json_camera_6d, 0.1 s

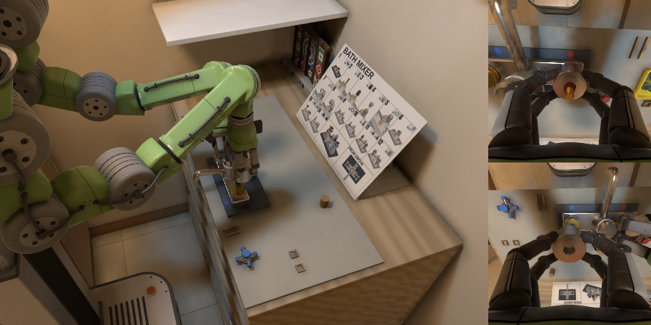R -6 7 998, 1 69 72, -33 -68 65, 31, tips 20 -24 146, 18 24 146, -18 24 145, -18 -25 146. L -64 -42 1159, 0 69 72, -33 -68 65, 33, tips 19 25 146, 18 -24 145, -18 -24 145, -18 24 145. Base. Camera 896, 0 -69 -72
{"right": {"position": [-0.006, 0.007, 0.998], "rotation": [-0.945, 0.246, -0.217, -0.328, -0.681, 0.655], "gripper": 0.031, "thumb": [0.020, -0.024, 0.146], "index": [0.018, 0.024, 0.146], "middle": [-0.018, 0.024, 0.145], "ring": [-0.018, -0.025, 0.146]}, "left": {"position": [-0.064, -0.042, 1.159], "rotation": [-0.944, 0.236, -0.229, -0.329, -0.681, 0.654], "gripper": 0.033, "thumb": [0.019, 0.025, 0.146], "index": [0.018, -0.024, 0.145], "middle": [-0.018, -0.024, 0.145], "ring": [-0.018, 0.024, 0.145]}, "base": [0.000, 0.000, 0.000]}

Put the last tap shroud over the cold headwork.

{"right": {"position": [-0.017, 0.005, 1.001], "rotation": [-0.945, 0.237, -0.227, -0.328, -0.681, 0.655], "gripper": 0.016, "thumb": [0.018, -0.011, 0.142], "index": [0.019, 0.004, 0.139], "middle": [-0.017, 0.005, 0.139], "ring": [-0.017, -0.004, 0.139]}, "left": {"position": [-0.064, -0.042, 1.159], "rotation": [-0.944, 0.237, -0.228, -0.329, -0.682, 0.654], "gripper": 0.018, "thumb": [0.018, 0.012, 0.142], "index": [0.020, -0.003, 0.138], "middle": [-0.016, -0.006, 0.139], "ring": [-0.016, 0.003, 0.138]}, "base": [0.000, 0.000, 0.000]}
